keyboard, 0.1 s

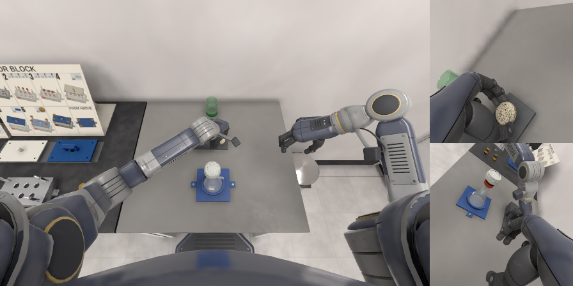R 252 501 265, 0 100 0, -98 0 17, 54, tips 15 12 124, 24 81 126, 6 81 125, -10 40 66, -22 39 59. L 25 667 404, 1 100 0, -42 1 -91, 34, tips 15 -21 124, 24 -70 125, 6 -71 125, -10 -40 66, -21 -39 59. Base. Head 0 60. Camera 704, 0 87 50, 100 0 0

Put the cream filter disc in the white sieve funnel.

L> x14 ring 0 0 -1 little 0 0 -1
